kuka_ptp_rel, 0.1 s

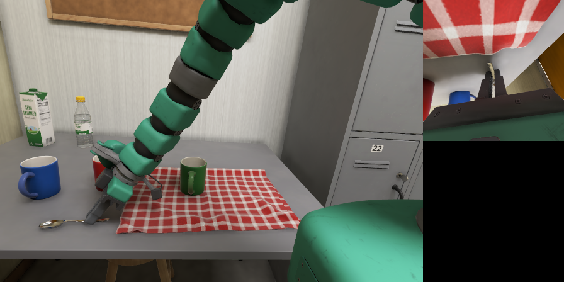R joints -68 21 27 22 -135 -9 49, 369 525 16, -17 60 -78, -96 -27 0, 7. Torso joints 346. Camera -80 302 362, 95 -9 -31, -7 -99 8

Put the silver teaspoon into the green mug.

PTP_REL {A1 2.14, A2 -0.67, A3 -1.33, A4 0.60, A5 -0.17, A6 0.34, A7 0.97}
GRIP(0.2)
